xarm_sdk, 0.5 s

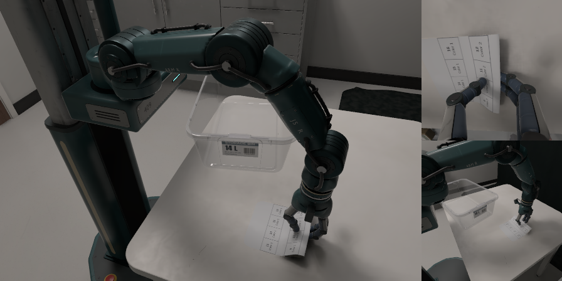R 557 -119 763, -6 0 -100, 100 0 -6, 14, tips 0 -15 122, 10 14 123, -10 14 124. Camera 556 -565 1366, -33 71 -63, 93 37 -7
arm.set_servo_cartesian([556.9, -119.2, 762.9, -176.8, 0.1, 89.8])
arm.set_gripper_position(115)
arm.move_thumb(0.0, -15.1, 122.1)
arm.move_index(9.7, 13.6, 123.1)
arm.move_middle(-9.7, 13.6, 123.5)

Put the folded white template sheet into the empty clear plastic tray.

arm.set_servo_cartesian([561.5, -119.2, 778.2, -180.2, -0.2, 89.8])
arm.set_gripper_position(264)
arm.move_thumb(0.0, -26.5, 122.2)
arm.move_index(9.7, 25.3, 123.2)
arm.move_middle(-9.7, 25.3, 123.6)
